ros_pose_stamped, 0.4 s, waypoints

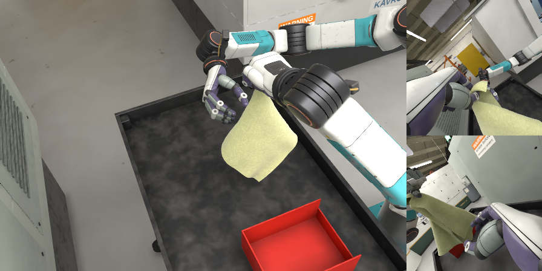R 574 -184 1032, -38 89 -26, 92 39 0, 33, tips 15 24 122, 21 72 123, 4 72 123, -13 72 119, -28 74 108. L 561 -77 1175, 0 -42 -91, 0 91 -42, 0, tips 19 -54 119, 16 -69 122, 6 -37 83, -8 -29 64, -17 -31 57. Camera 853 439 1698, -19 -64 -74, -93 36 -8
right_pose: {position: {x: 0.5743, y: -0.1845, z: 1.0317}, orientation: {x: -0.438, y: -0.660, z: -0.335, w: 0.510}}
right_gripper: {position: 0.0327}
right_thumb: {thumb_x: 0.0155, thumb_y: 0.0240, thumb_z: 0.1218}
right_index: {index_x: 0.0208, index_y: 0.0717, index_z: 0.1229}
right_middle: {middle_x: 0.0039, middle_y: 0.0717, middle_z: 0.1226}
right_ring: {ring_x: -0.0126, ring_y: 0.0725, ring_z: 0.1195}
right_little: {little_x: -0.0277, little_y: 0.0742, little_z: 0.1077}
left_pose: {position: {x: 0.5611, y: -0.0768, z: 1.1751}, orientation: {x: 0.002, y: -0.977, z: 0.215, w: 0.001}}
left_gripper: {position: 0.0000}
left_thumb: {thumb_x: 0.0191, thumb_y: -0.0543, thumb_z: 0.1192}
left_index: {index_x: 0.0157, index_y: -0.0688, index_z: 0.1225}
left_middle: {middle_x: 0.0062, middle_y: -0.0370, middle_z: 0.0826}
left_ring: {ring_x: -0.0076, ring_y: -0.0290, ring_z: 0.0639}
left_little: {little_x: -0.0171, little_y: -0.0312, little_z: 0.0565}

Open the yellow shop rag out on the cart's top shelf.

right_pose: {position: {x: 0.5742, y: -0.1846, z: 1.0317}, orientation: {x: -0.439, y: -0.660, z: -0.336, w: 0.510}}
right_gripper: {position: 0.0326}
right_thumb: {thumb_x: 0.0154, thumb_y: 0.0230, thumb_z: 0.1220}
right_index: {index_x: 0.0208, index_y: 0.0713, index_z: 0.1230}
right_middle: {middle_x: 0.0039, middle_y: 0.0719, middle_z: 0.1227}
right_little: {little_x: -0.0277, little_y: 0.0742, little_z: 0.1080}
left_pose: {position: {x: 0.5601, y: -0.0779, z: 1.1754}, orientation: {x: 0.000, y: -0.977, z: 0.215, w: 0.001}}
left_thumb: {thumb_x: 0.0173, thumb_y: -0.0657, thumb_z: 0.1133}
left_index: {index_x: 0.0173, index_y: -0.0565, index_z: 0.1199}
left_middle: {middle_x: 0.0061, middle_y: -0.0350, middle_z: 0.0794}
left_ring: {ring_x: -0.0078, ring_y: -0.0292, ring_z: 0.0626}
left_little: {little_x: -0.0166, little_y: -0.0312, little_z: 0.0573}
